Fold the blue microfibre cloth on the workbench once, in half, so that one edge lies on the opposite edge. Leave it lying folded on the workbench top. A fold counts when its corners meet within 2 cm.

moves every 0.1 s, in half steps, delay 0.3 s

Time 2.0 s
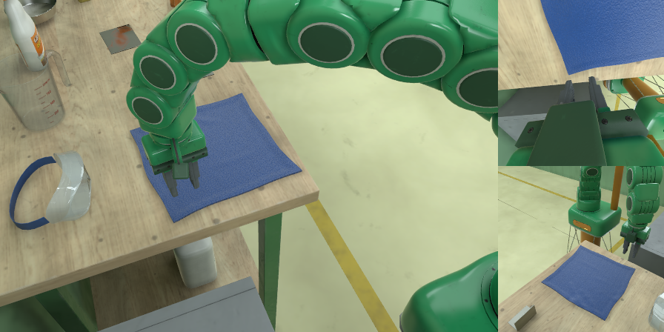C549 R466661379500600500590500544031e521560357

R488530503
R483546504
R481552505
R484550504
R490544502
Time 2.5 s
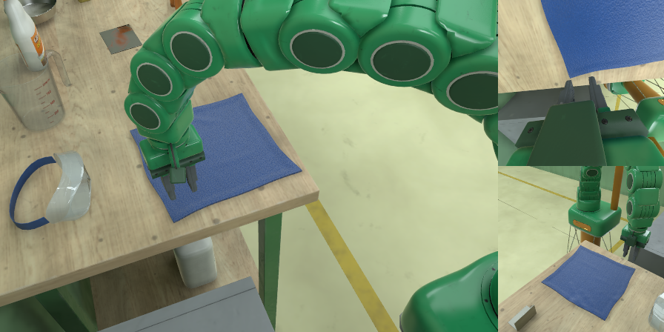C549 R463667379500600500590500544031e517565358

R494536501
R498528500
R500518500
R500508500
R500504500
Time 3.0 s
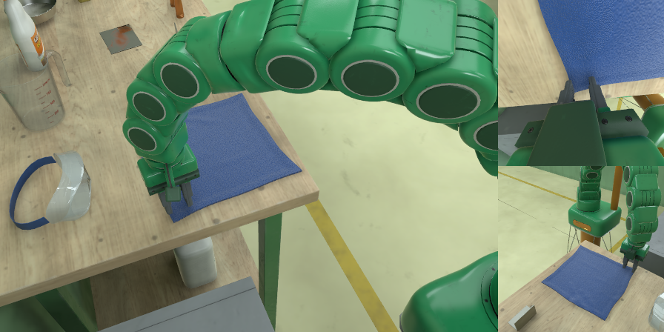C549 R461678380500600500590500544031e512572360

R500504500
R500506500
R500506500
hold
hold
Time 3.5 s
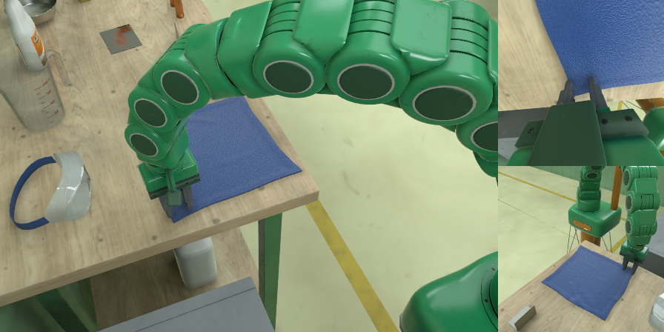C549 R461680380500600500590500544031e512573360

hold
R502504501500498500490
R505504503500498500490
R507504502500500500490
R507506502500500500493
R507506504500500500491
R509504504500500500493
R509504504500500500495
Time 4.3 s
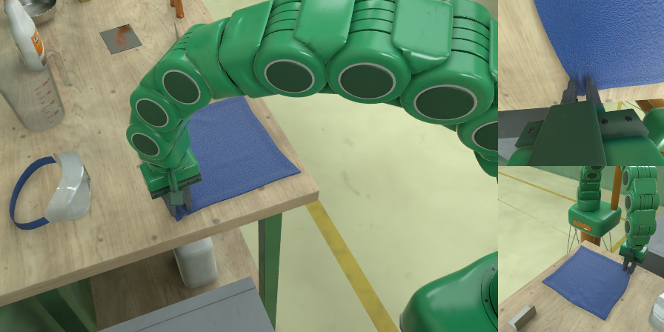C549 R462680381500600500590500544014e513573360

hold
hold
hold
R505486503497500505500
R510468506494500510500
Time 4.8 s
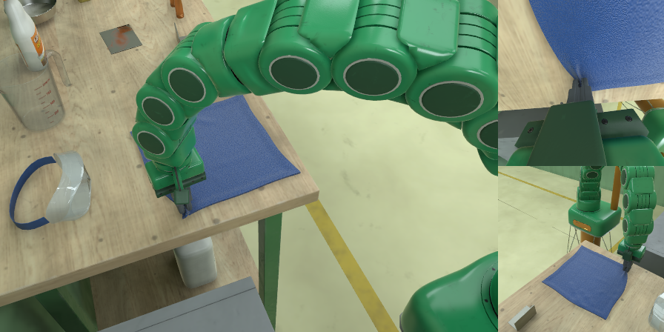C549 R463680381499600500590500544004e514572360

R521444511490500519500
R536428518488500524500
R551428522486500526490
R559440528486500526500
R570454532486500524500
R575468536486500524500
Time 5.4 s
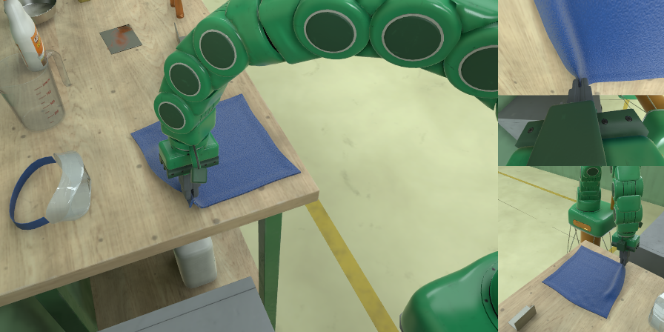C549 R469668385484598493588518543004e533558369

R578482538486500524500
R580494537486500526500
R580506537486500524500
R577520536486500524500
R573530535486500526500
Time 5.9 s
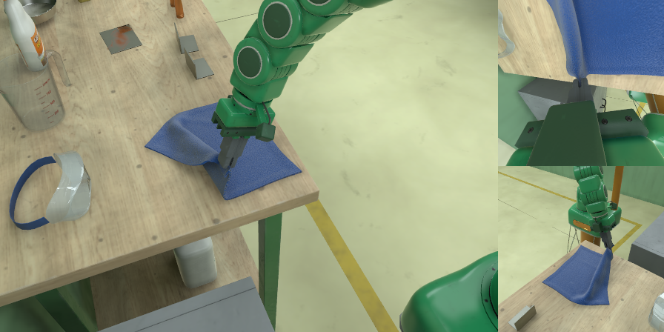C549 R489658394460590481581544539004e567554391

R566542531488500526500
R552548526489500523500
R542550518488498519500
R526542514491500515500
R515532509494500510500
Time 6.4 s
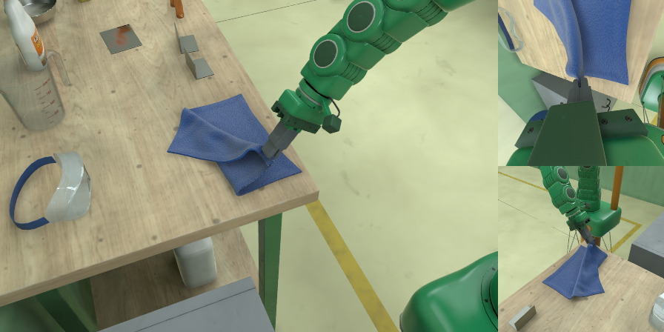C549 R509667403440575471567566533004e601574415

R507516502497500505500
R502504501
hold
hold
R495494497500500502523
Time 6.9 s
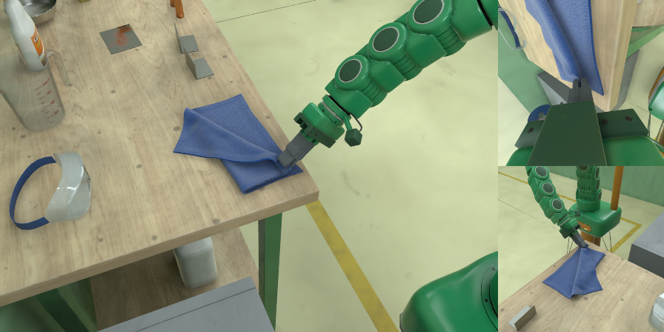C549 R514676405433567467560575529004e610586422

R493486496
R497484497
R504484501499500502500
R515480509
R522472513500498500500
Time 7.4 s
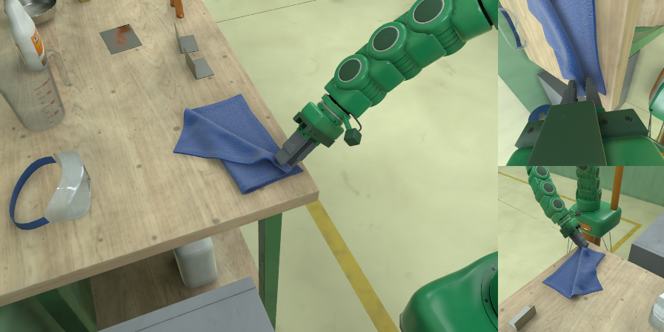C549 R513674405433566467560575529027e610585421

R512462515503494497500
R495456514509490494500
R471464516514484488500
R452474512519478485500
R439482511521474484500
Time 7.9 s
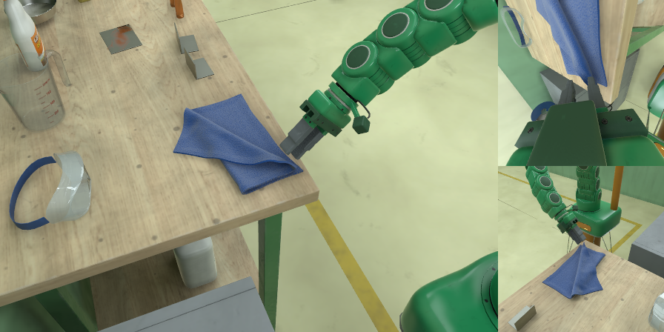C549 R516666407434567467559574532027e611577418

R436488508521474484503
R432494509523476484500
R434498507523474484500
R434498509523474484500
R434500509523476484500
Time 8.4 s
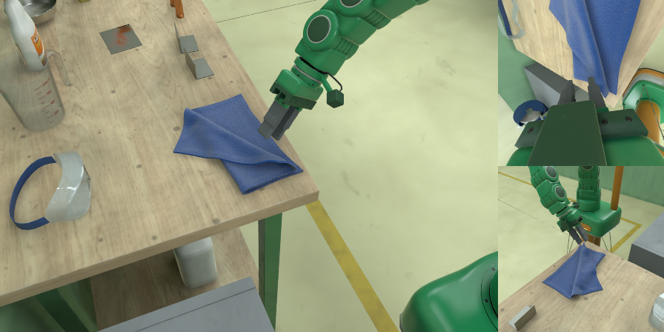C549 R504660411450580467560560553030e589565414

R434504507523476484500
R434502509523474484500
R434504509523474484500
R434506509523474484500
R432504509523474486500
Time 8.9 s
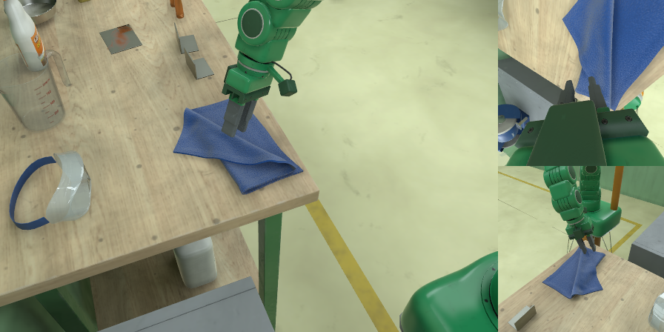C549 R487659413471592474552538577030e558560405

R436510506521476484500
R438506510521478486500
R444510508519478487500
R456508507516482490500
R470506504511488493500
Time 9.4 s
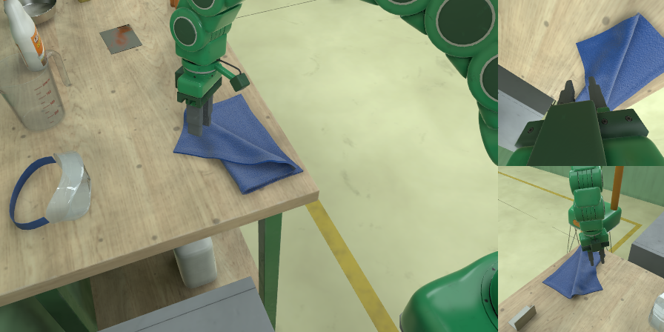C549 R468660416492599490534512593030e525566392

R484504502505494497500
hold
hold
hold
R500500500
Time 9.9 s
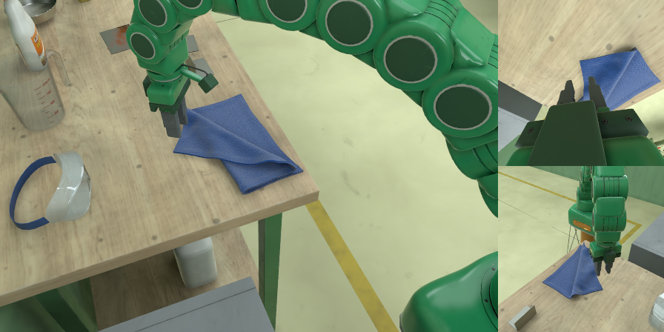C549 R459661418500600499523501597030e515571388

R500502500
R498518509
R494536518
R495548520502502501500
R495554520
R498552515
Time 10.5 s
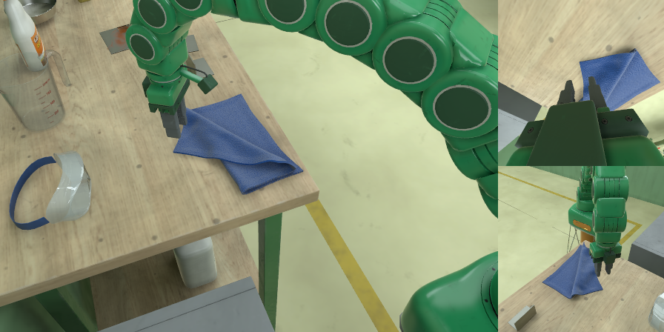C549 R459663418500600499523501597030e515572389

R498546509
R499532504
R500522502
R500512500
R500508500
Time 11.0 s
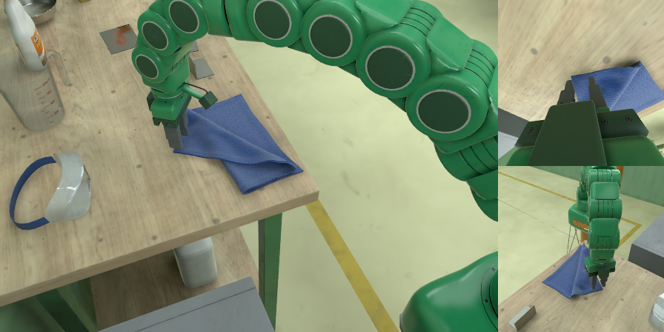C549 R457677423500600500524500597030e511581393

R502506500
R502506500
R502506500
hold
hold
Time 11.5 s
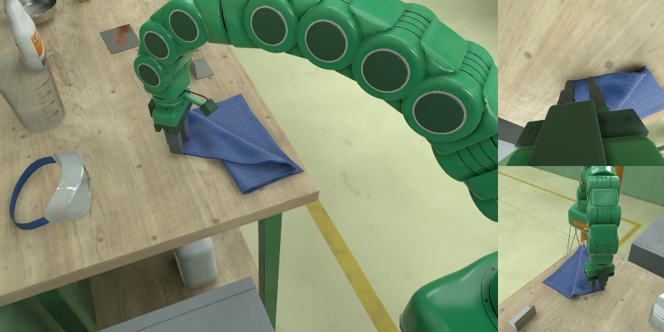C549 R457680423499600501524500597030e511582393

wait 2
R502506501500502498490
R505506503500502498490
R508504506500500500490
R508506506500500500494
R508506506500500500491
R508506506500500500493
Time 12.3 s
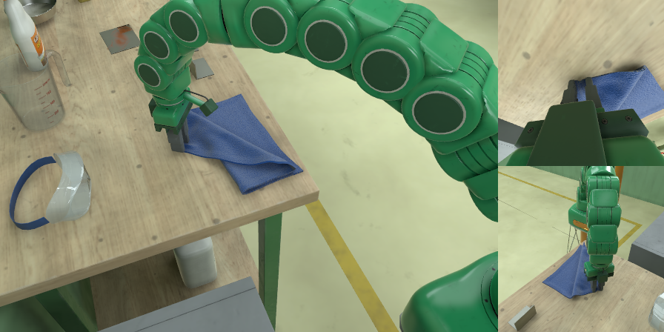C549 R458680424499600501524499597019e511582393

R508506506
R507506504
R505506503
hold
hold
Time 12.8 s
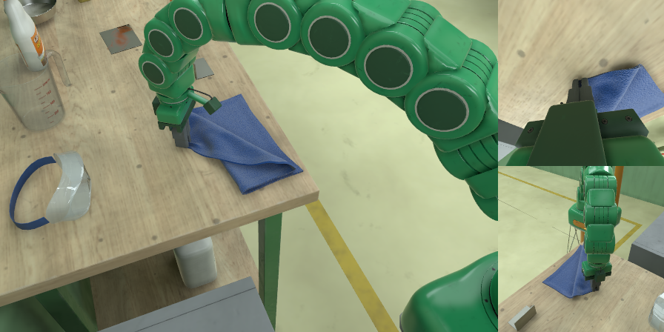C549 R459680425499600501524499597005e512582394

R504490499496506501500
R510478499491512504500
R520462505488520509500
R530452511485526512500
R535450524483528513500
R538456534481530513500
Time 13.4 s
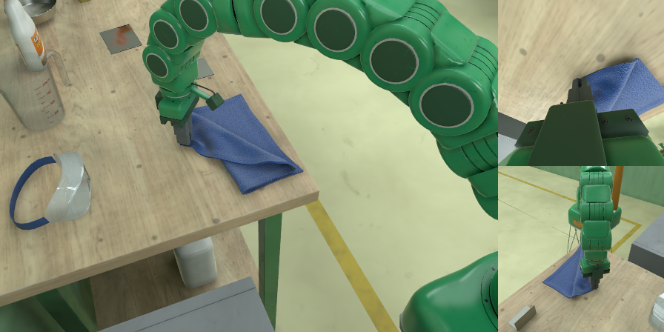C549 R462676425495600496533506594005e517578397

R540470542481530513500
R541482549483528513500
R538492552483528513500
R537498555481530513500
R535506557481530513500
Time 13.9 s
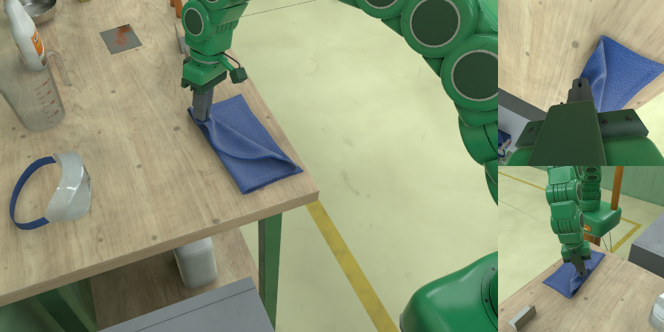C549 R472666435479596483554526580005e536572411

R531512558483530513500
R527520557483528513500
R524526554483528513500
R519532549485528512500
R511532543486524512500
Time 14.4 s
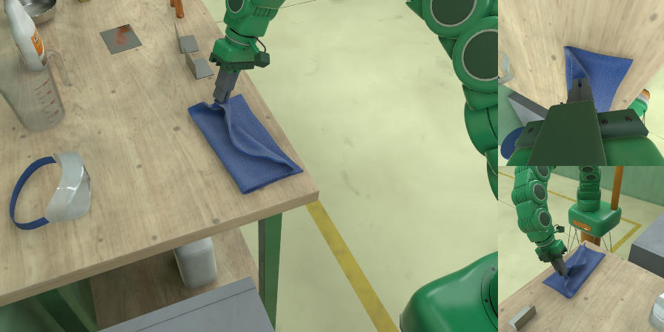C549 R481668450462589475569546556005e552578426

R505526530490518509500
R503518518493514506500
R500508508
hold
hold
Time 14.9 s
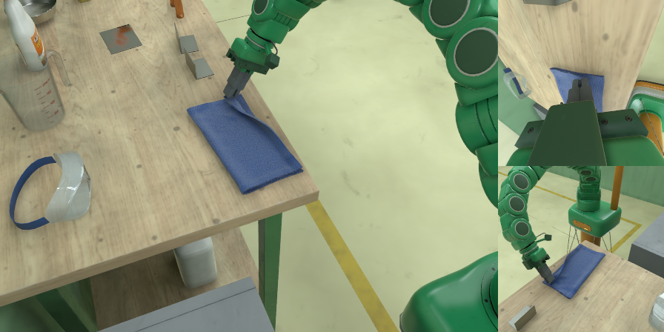C549 R484675460449582473573557537005e559587434

hold
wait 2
R496498499507500486526
R493496498516500473540
R493498496518500466500
R495504497518500466500
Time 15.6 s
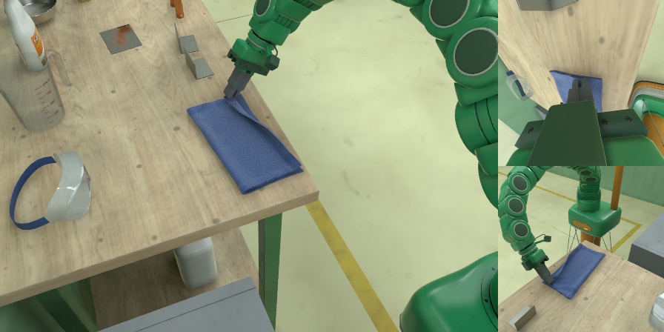C549 R484676461452584475576554536012e558587433

R498508499518500466500
R505508503518500466500
R514506507518500466500
R521506511517500469500
R531506517509500479500
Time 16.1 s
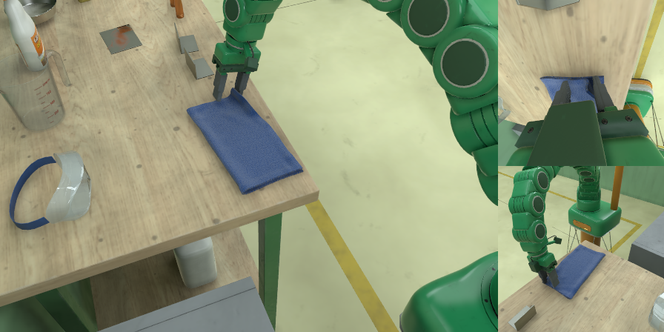C549 R483677460480598491588522543045e540581424

R540504519
R549500521
R551496522500500500510
R549482523499500504500
R546466519496500509522
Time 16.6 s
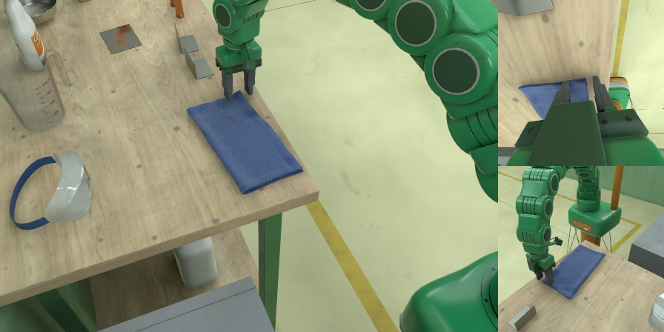C549 R492678464495600498590505544045e538580422

R544446509493500512500
R542430502491500515500
R538428496491500515500
R531432494491500513500
R523444492492500510500
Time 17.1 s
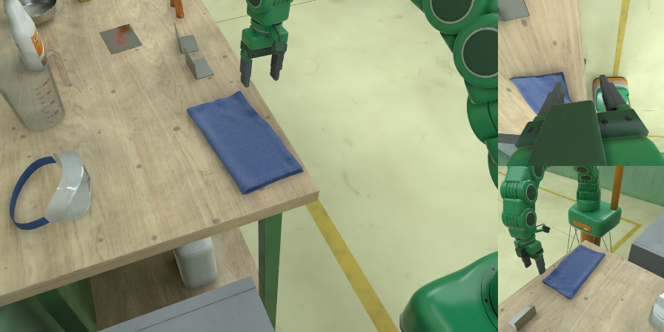C549 R505667468486599494589515543069e555571426

R515462494496500507500
R505480497
hold
hold
hold
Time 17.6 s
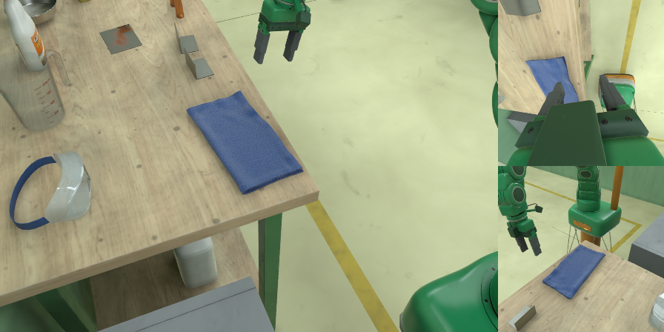C549 R510654467478597490587525542069e566564425

hold
hold
hold
hold
hold
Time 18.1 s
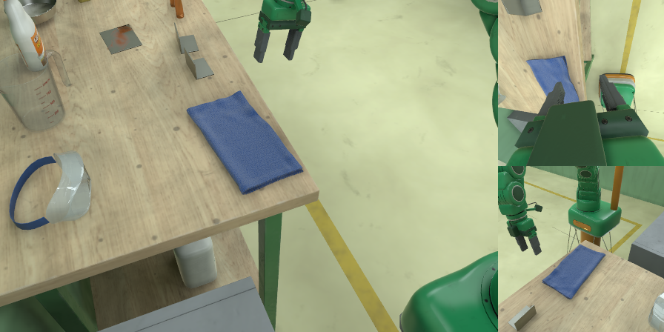C549 R510654467478597490587525542069e566563425

hold
hold
hold
hold
hold
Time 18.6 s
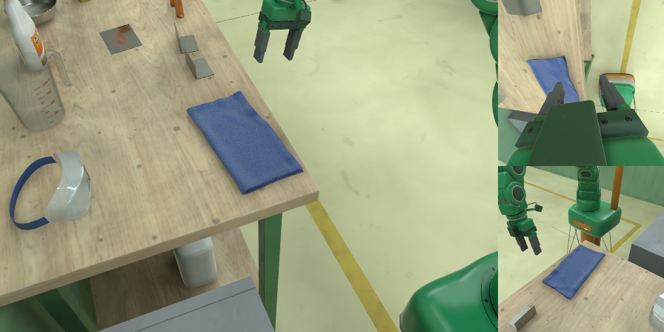C549 R510654467478597490587525542069e566563425

done
